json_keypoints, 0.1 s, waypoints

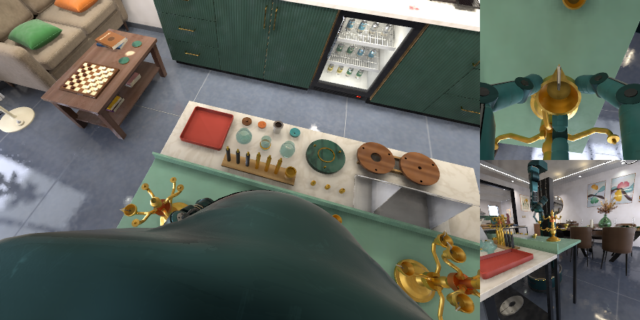R 203 168 960, 3 2 -100, -93 36 -2, 40, tips 0 -30 152, 23 13 152, -25 14 152. Base. Camera 91 18 1719, 44 13 -89, 28 -96 0
{"arm": {"points": [199.6, 165.9, 1080.4, 230.7, 157.4, 961.0, 174.7, 178.9, 959.9], "thumb": [0.0, -29.5, 152.0], "index": [23.1, 13.4, 151.8], "middle": [-24.8, 14.3, 151.9]}, "base": [0.0, 0.0, 0.000]}

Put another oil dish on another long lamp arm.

{"arm": {"points": [224.4, 225.7, 1085.4, 249.1, 221.6, 965.8, 204.7, 233.2, 965.1], "thumb": [0.0, -16.7, 147.1], "index": [10.1, 3.4, 145.8], "middle": [-9.8, 4.3, 144.9]}}
